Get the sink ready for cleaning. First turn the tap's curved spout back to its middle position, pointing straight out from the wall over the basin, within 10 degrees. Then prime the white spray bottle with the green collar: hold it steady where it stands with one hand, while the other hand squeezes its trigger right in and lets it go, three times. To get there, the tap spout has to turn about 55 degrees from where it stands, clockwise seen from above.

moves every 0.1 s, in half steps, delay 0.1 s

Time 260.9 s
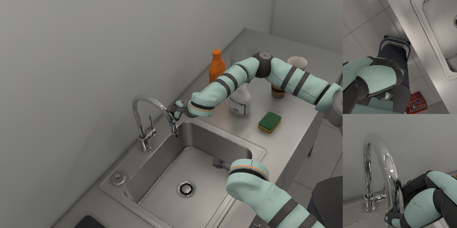C546 R474720450446584490492507599018t514526604i517556605m503555605e558688477 L533688367537538585499409541000t528432579i525405601m505467558e572664289

Rt497507497i500494498m501497499 L505498497501500498500m500500495
R507492498t499502500i500498500m500499500 L504500498504496495500t500502501
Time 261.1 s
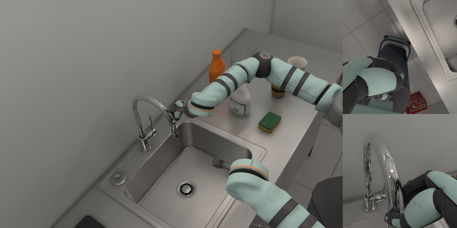C546 R474720450446584490492507599018t514525604i517556605m503555605e558688477 L534688367537537585499409540000t528433579i524407602m505466556e571664289

R510488498500502500500t500499500i500501500m500501500 L504500498507490492500m500500498
R514480496493512502500t500499500i500501500m500501500e501476493 L506502500505490491500
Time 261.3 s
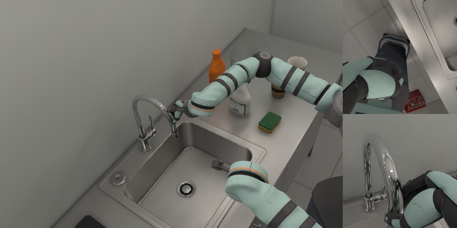C546 R475719450446584490493507599020t513524604i517557606m503556605e558687477 L533688368535534587495408538000t528434579i524408602m505467554e571666288

R520472496486526504500t500498500i500501500m500502500e500464487 L506506502506490490500
R522470495485532505500t500497500i500501500m500503500e499464483 L506508505506490490500
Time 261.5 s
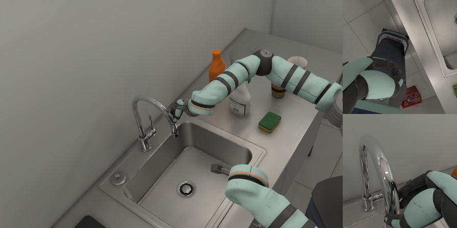C546 R476717449444582491502512599021t513524604i517558605m503557605e559683476 L534689368533531589489407536000t528434579i524408602m505467554e571667287

R519476493483532504500t500493500i500505500m500506500e497470482 L503510508506490490500
R515478492482532506500t500488500i500511500m500511500e496472480 L501512511508490491500
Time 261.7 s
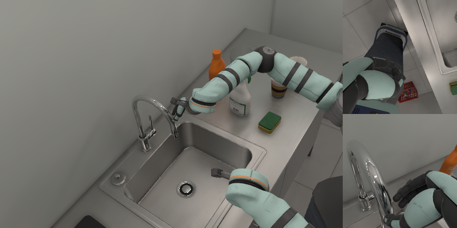C546 R479714449441581493514519597025t513522604i517560606m503559605e559679474 L534690369530528591484407533000t528434579i524408602m505467554e570669287

R512482492483534504500t500487500i500511500m500511500e496478480 L502514513507488492500
R513484490483532504500e491484479 L504516514505488491500
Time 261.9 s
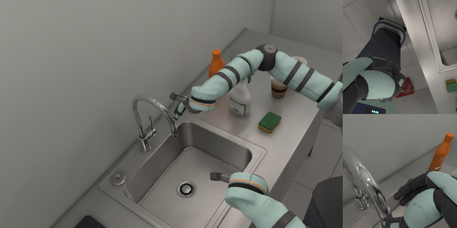C546 R480712448439579495526526593040t513514604i517567606m503566605e559677472 L533692371527524593480407530000t528434579i524408602m505467554e570671286

R513486488485532505500m500504500e492492482 L504516517506490490500
R513488488485532505500t500497500e489502485 L506516518506490490500
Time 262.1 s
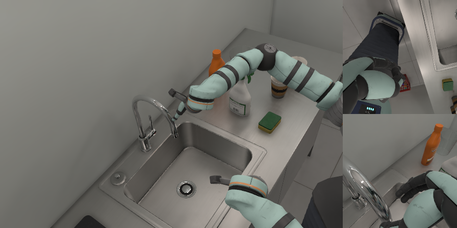C546 R481711447437577498537532587048t513510604i517570606m503570605e558675471 L533694373524521595475407527000t528434579i524408602m505467554e569673285

R513492488482532506500e488506487 L507518519506490490500
R512494489482532506500 L507520522508490491500
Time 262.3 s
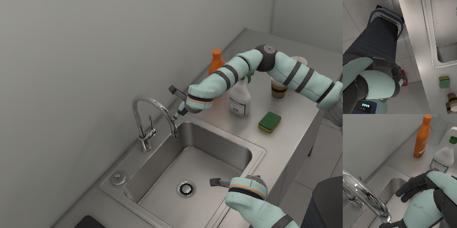C546 R482710446435576501546539580049t513508604i517571606m503570605e557676470 L534696376521518596470408524000t528434579i524408602m505467554e568675285

R511494491483532504500 L506520524507488492500
R512496492483532504500 L506520524506488490500
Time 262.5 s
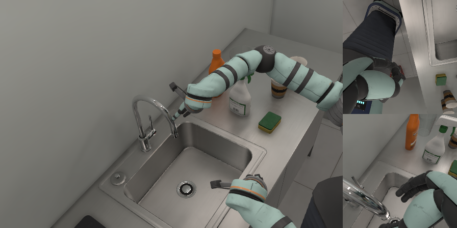C546 R483710445434575504555545570050t513508604i517571606m503570605e556676469 L534699379517515597466408520000t528434579i524408602m505467554e567677285

R513498490483532504500 L509522526506490490500
R514500493483532504500 L511522528505490491500
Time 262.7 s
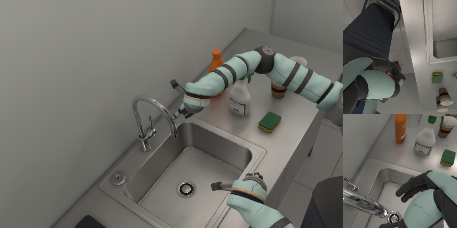C546 R484710444434574508563550560050t513508604i517571606m503570605e556676468 L534701382514512598461409516000t528434579i524408602m505467554e566680285

R515500497484532507500 L511522528505490491500
R517502499484532507500 L511522530508490491500
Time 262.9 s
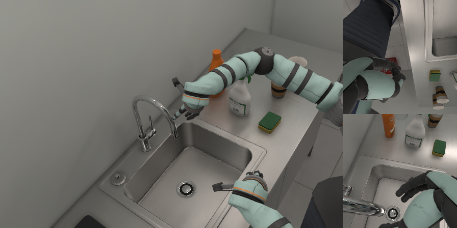C546 R485711444433573511568555548050t513508604i517571606m503570605e556677469 L535704385511509599458410513000t528434579i524408602m505467554e565682286

R518502500483534504500 L514522533508488491500
R519502503483532504500 L515522531506488490500
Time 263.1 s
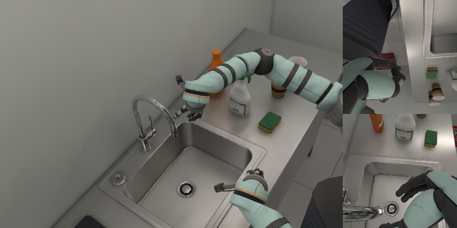C546 R487711445433573515573559535050t513508604i517571606m503570605e556679470 L536707389507506600454412508000t528434579i524408602m505467554e564685287

R520502504482532506500 L515520531506490490500
R522502508482532506500 L515520531505490491500
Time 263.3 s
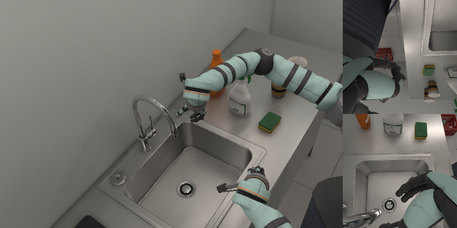C546 R489712445434573519575563521050t513508604i517571606m503570605e556680472 L537709393503504600450414504000t528434579i524408602m505467554e563687288

R525504511483532504500 L515520534505490491500
R526504512483532504500 L517520536506490490500
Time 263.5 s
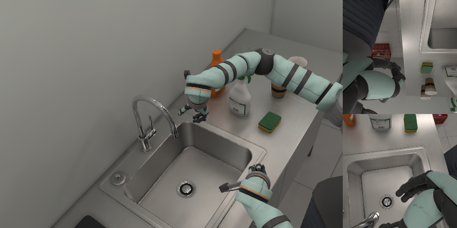C546 R491712446434573521575565511050t513508604i517571606m503570605e557681473 L538711396500502600447415502000t528434579i524408602m505467554e563688288

R527502515483532504500 L518520534506490490500
R528502519483532504500 L519520533507488492500
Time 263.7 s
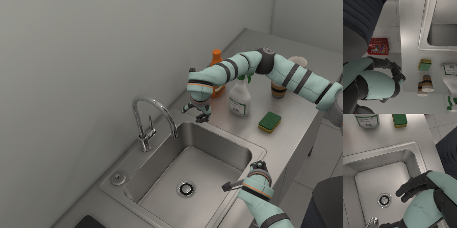C546 R494713449437573525574567494050t513508604i517571606m503570605e559684477 L540714401495499600443418497000t528434579i524408602m505467554e561692291

R531502522483532504500 L521518534507490492500
R533500526482532506500 L520516535506490490500
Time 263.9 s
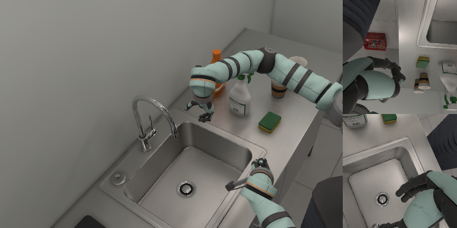C546 R497714451439574528571567480050t513508604i517571606m503570605e562686481 L542717405491497600441420492000t528434579i524408602m505467554e560694292

R533500529482532506500 L521518537506490490500
R536502531483532504500e531524535 L523516535505490491500
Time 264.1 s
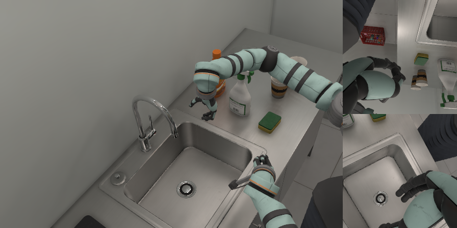C546 R501714455440574531566567467050t513508604i517571606m503570605e566689485 L544719410487495599438422488000t528434579i524408602m505467554e559696295

R539500534483532504500e535526536 L524514534505490491500
R540500537483532504500 L524514534507490492500
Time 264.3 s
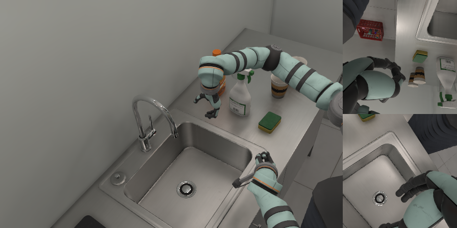C546 R505715459443575533560566454050t513508604i517571606m503570605e570691490 L546721414483494598436425484000t528434579i524408602m505467554e559697297

R541500538483532504500 L521514534508488491500
R541498541483532504500 L524512534506490490500
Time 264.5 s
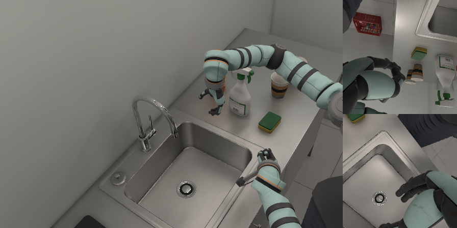C546 R509715464446576535552563443050t513508604i517571606m503570605e576693494 L548723418478492597434428479000t528434579i524408602m505467554e558698300

R544498543483532504500 L525512535505490491500
R545498546483534504500 L525512535505490491500
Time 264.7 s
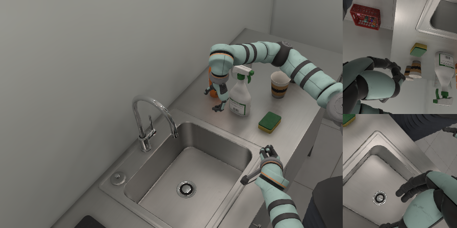C546 R514715469449578537544560433050t513508604i517571606m503570605e583693498 L550724422474491596432431475000t528434579i524408602m505467554e557699304

R545498546483532504500 L527510533505490491500
R540496540486526504500 L523508528507490492500
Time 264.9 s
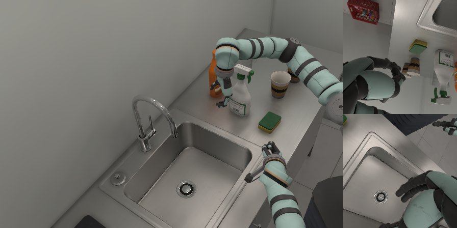C546 R519715474452579538533556424050t513508604i517571606m503570605e591692501 L552726426470490595431434471000t528434579i524408602m505467554e557698307

R534496531490522502500e558476513 L519506521505492494500
R529496528490520502500e545488509 L516504519502494494500
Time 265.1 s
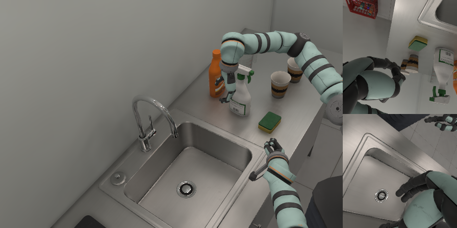C546 R522715478454580538526553419050t513508604i517571606m503570605e598689503 L554727429467489594430436468000t528434579i524408602m505467554e557698310

R532496530489522504500e535526514 L516504521504494493500
R540496542486526504500 L521506528505492491500
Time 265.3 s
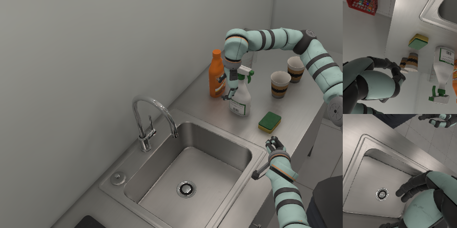C546 R525715481456581538518550415050t513508604i517571606m503570605e602691504 L556728432465488593429439465000t528434579i524408602m505467554e557698313

R547496553483532504500 L524506534505490491500
R550496556483534504500 L527504533507488492500
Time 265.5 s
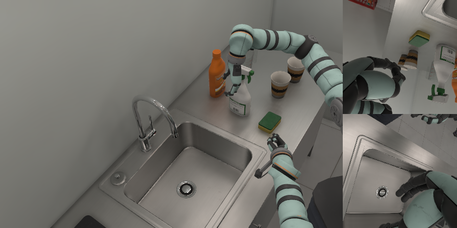C546 R529715486458583538510545411050t513508604i517571606m503570605e604696506 L557728434462488592428441462000t528434579i524408602m505467554e557698315

R548496555485534503500 L526504531508488491500
R546496550485534503500 L523504528506490490500
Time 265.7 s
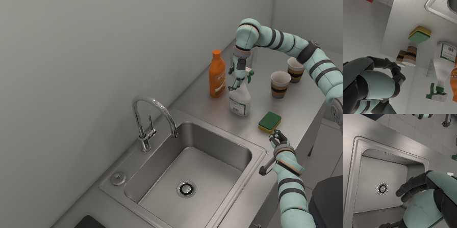C546 R535715494462585537494538408050t513508604i517571606m503570605e610706508 L560729440456487589428446456000t528434579i524408602m505467554e557697322

R543496545485534503500 L520502525506490490500
R539496544485532503500 L522502524506488490500
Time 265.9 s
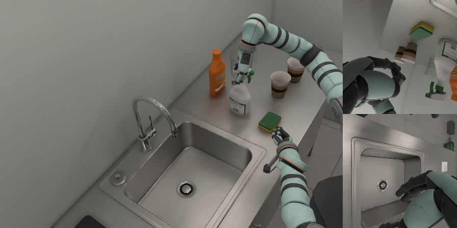C546 R540714499465587536482531407050t513508604i517571606m503570605e614711508 L562730443452487587428450452000t528434579i524408602m505467554e557697326

R536496544483532504500 L519502524505488491500
R534496543485534505500 L519500524505490491500
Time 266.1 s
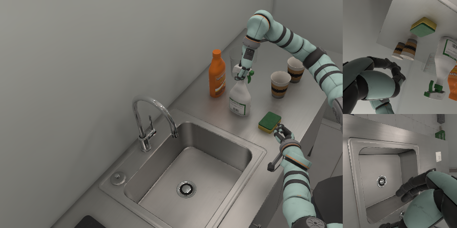C546 R543714503468588535473526407050t513508604i517571606m503570605e616713508 L564730445449487585428453449000t528434579i524408602m505467554e558697328

R533498539483534504500 L517498523508490491500
R529498533483532504500 L514498520508490491500
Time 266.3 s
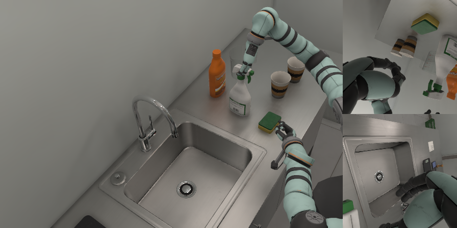C546 R548714509471590532457518411050t513508604i517571606m503570605e620718508 L565731449444487582429458444000t528434579i524408602m505467554e559699333

R523498528486532504500 L513500516506490490500
R519500524485532505500 L510500513506490490500
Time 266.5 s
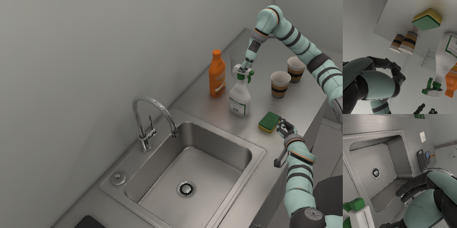C546 R550715513473591530446512416050t513508604i517571606m503570605e622721507 L567731451440487579429462440000t528434579i524408602m505467554e559701336

R514502517483532504500 L508498512505488491500
R508502512483532504500 L506498511505488491500
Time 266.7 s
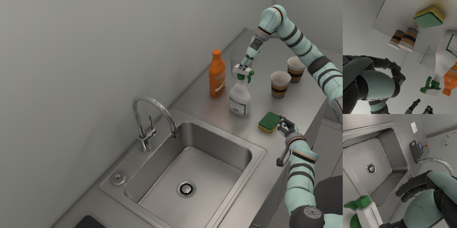C546 R552715515474593528439506421050t513508604i517571606m503570605e622722507 L567731452437488577430465438000t528434579i524408602m505467554e560702337

R506500508489524504500 L505498507505492494500
R504500501496510502500 L503496503503498497500
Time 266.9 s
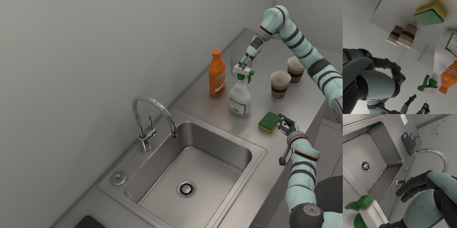C546 R552716516476594525429500430050t513508604i517571606m503570605e623726506 L567731453434488574432469434000t528434579i524408602m505467554e560704339

hold
hold
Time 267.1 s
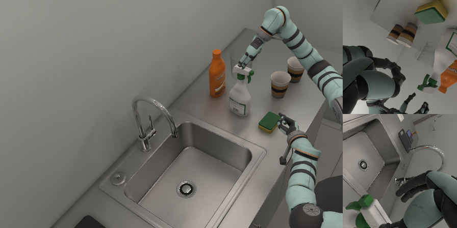C546 R552716516476594525428500431050t513508604i517571606m503570605e623727506 L567731454434488574432469434000t528434579i524408602m505467554e560704339

hold
L503498497
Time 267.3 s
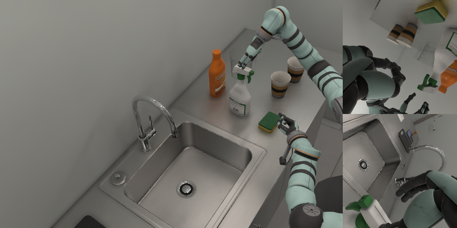C546 R552716516476594525428500430050t513508604i517571606m503570605e623727506 L567731453434488574432469434000t528434579i524408602m505467554e560704339

hold
L505494497
hold
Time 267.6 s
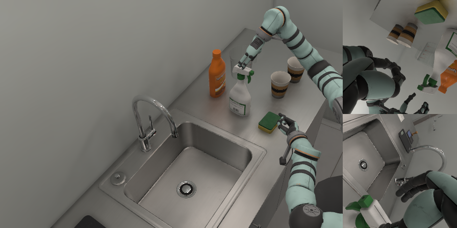C546 R552716516476594525428500430050t513508604i517571606m503570605e623727506 L567731453434488574432469434000t528434579i524408602m505467554e560704339

hold
R501500498
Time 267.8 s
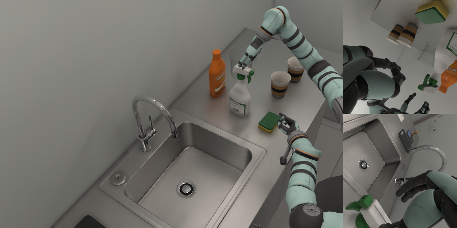C546 R552716516476594525428500430050t513508604i517571606m503570605e623727506 L567731453434488574432469434000t528434579i524408602m505467554e560704339

R496526507500498500500
R490554515500496500500
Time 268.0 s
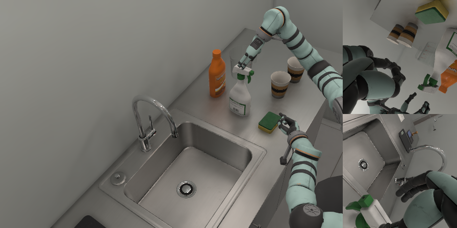C546 R552719517476594525429500430050t513508604i517571606m503570605e623728506 L567731453434488574432469434000t528434579i524408602m505467554e560704339

R487566518500496500500e496542486
R488568516t500504500i500498500m500497500
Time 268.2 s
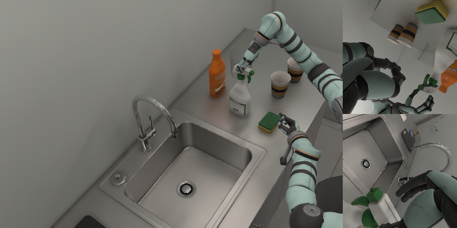C546 R550727519476594524430500429050t513508604i517571606m503570605e623733504 L567731453434488574432469434000t528434579i524408602m505467554e560704339

R490556512t500505500i500496500m500495500
R491542508i500496500m500496500
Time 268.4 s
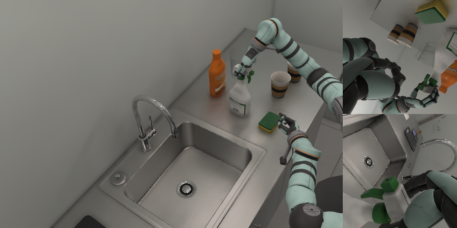C546 R548734521476594524430500429046t513510604i517569606m503568605e623737503 L567731453434488574432469434000t528434579i524408602m505467554e560704339

R497520503t500503500i500498500m500499500
R501504498t500509499i500495499m500497499
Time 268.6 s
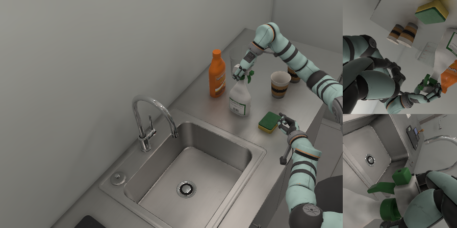C546 R547737522476594524430500429042t513512604i517567606m503566605e623738502 L567731453434488574432469434000t528434579i524408602m505467554e560704339

Rt500502500i500498500m500499500
Rt500507499i500494499m500496499
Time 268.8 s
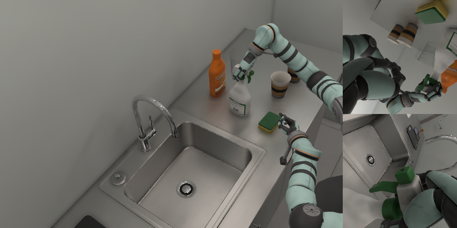C546 R547737522476594524430500429036t513517604i517564605m503565605e623738502 L567731453434488574432469434000t528434579i524408602m505467554e560704339

Rt499498500i500497500m500496500
Ri500495500m500495500
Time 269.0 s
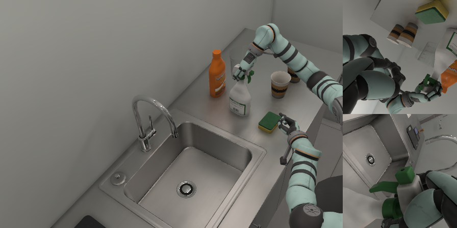C546 R547737522476594524430500429033t513517604i517562605m503563605e623738502 L567731453434488574432469434000t528434579i524408602m505467554e560704339

Rm500496501
Ri500496500m500496500
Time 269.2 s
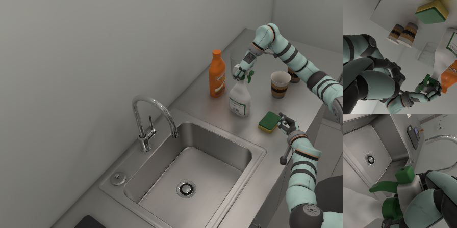C546 R547737522476594524430500429033t513515604i517560605m503560605e622738502 L567731453434488574432469434000t528434579i524408602m505467554e560704339

Ri500496500m500495500
Ri500501500m500495500
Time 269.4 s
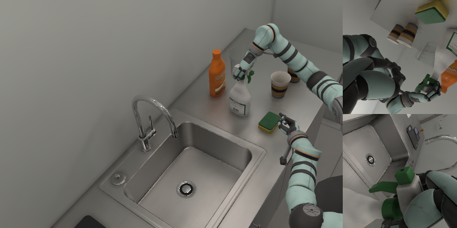C546 R547737521476594524430500429031t512515604i517559605m503558605e622738502 L567731453434488574432469434000t528434579i524408602m505467554e560704339

Rm500495500
Rm500495500
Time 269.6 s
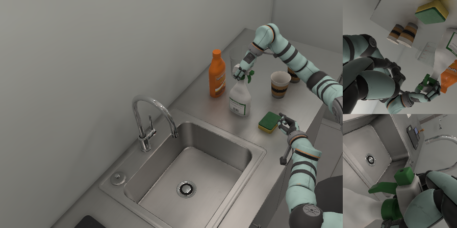C546 R547737522476594524430500429031t512515604i517559605m503556605e622738502 L567731453434488574432469434000t528434579i524408602m505467554e560704339

Rt501506500i500495499m500499499
Rt501511499i500491499m500498499
